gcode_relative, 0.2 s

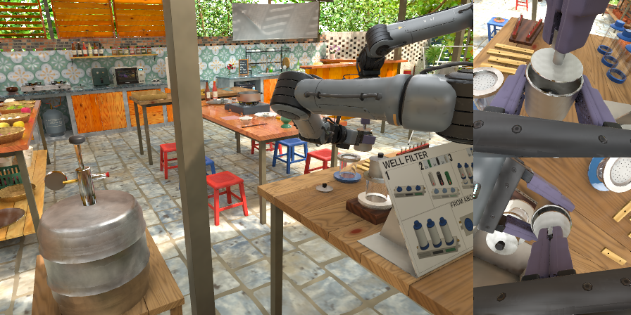R 581 -79 1097, 0 0 -100, 77 -64 0, 5. L 581 -78 1031, 9 -96 -26, -100 -9 0, 60. Base. Camera -286 798 1354, 87 -38 -32, -41 -91 -3

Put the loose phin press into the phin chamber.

T1 G91 G1 X-0.1 Y0.1 Z-15.9 A0.0 B0.0 C0.0 S0.1
T2 G91 G1 X0.0 Y0.0 Z0.0 A0.0 B0.0 C0.0 S50.6
